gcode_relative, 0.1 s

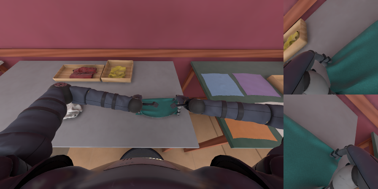R 441 -243 15, 0 0 -100, 100 2 0, 96, tips 15 -8 124, 23 102 126, 6 104 125, -10 40 66, -21 39 59. L 446 18 16, 0 0 -100, -100 0 0, 86, tips 15 2 126, 24 -100 126, 6 -99 125, -10 -40 63, -21 -39 57. Base. Head 0 54. Camera 122 0 602, 58 0 -81, 0 -100 0

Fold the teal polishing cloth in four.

T1 G91 G1 X-0.3 Y0.1 Z2.1 A0.0 B0.0 C0.0 S89.4
T1 M100 (thumb) 0.0 4.5 1.0
T1 M100 (index) -0.3 -1.6 0.1
T1 M100 (middle) 0.0 0.9 0.1
T1 M100 (ring) 0.0 0.0 -1.5
T1 M100 (little) 0.7 0.3 -1.1
T2 G91 G1 X-0.2 Y-0.1 Z1.8 A0.0 B0.0 C0.0 S82.7
T2 M100 (thumb) 0.1 2.8 -0.6
T2 M100 (little) 0.2 -0.5 -1.6
